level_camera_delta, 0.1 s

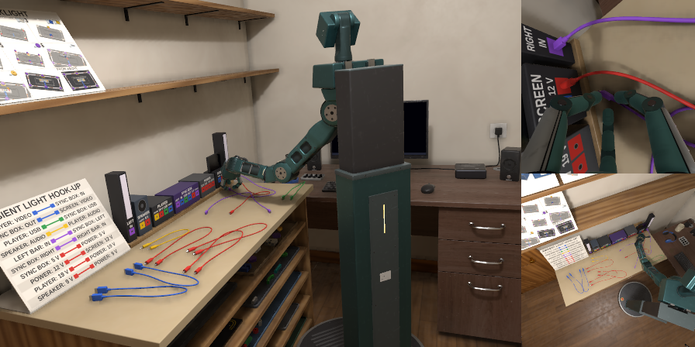R -205 575 2074, -16 80 58, 21 60 -77, 23, tips 0 -20 152, 17 10 153, -17 10 152. Base. Camera 1426, -2 25 97, 100 9 0

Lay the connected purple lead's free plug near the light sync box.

R499511505500500500499t500500501i500500500m500499500 B500500500
